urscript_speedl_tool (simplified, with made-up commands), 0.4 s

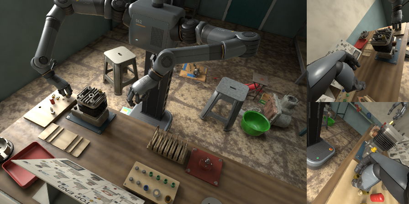R -459 813 798, 0 100 0, 91 0 -42, 22, tips 17 28 124, 25 66 125, 6 66 124, -13 40 67. L -11 589 569, 0 100 0, 87 0 50, 47, tips 17 -15 124, 26 -78 125, 6 -78 125, -13 -40 66. Base. Camera 832, 7 72 69, 100 -9 0

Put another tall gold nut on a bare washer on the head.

right: speedl(in_tool([-0.002, -0.002, -0.002, 0.00, 0.00, 0.00]), a=5)
right: rq_move(228)
right: set_thumb([0.000, 0.013, 0.000])
right: set_index([-0.004, -0.019, 0.001])
right: set_middle([0.000, -0.012, 0.000])
right: set_ring([0.000, 0.000, 0.000])
left: speedl(in_tool([0.000, 0.000, 0.000, 0.00, 0.00, 0.00]), a=5)
left: rq_move(129)
left: set_thumb([0.000, 0.000, 0.000])
left: set_index([0.000, 0.000, 0.000])
left: set_middle([0.000, 0.000, 0.000])
left: set_ring([0.000, 0.000, 0.000])
set_base([0.000, 0.000, 0.000])
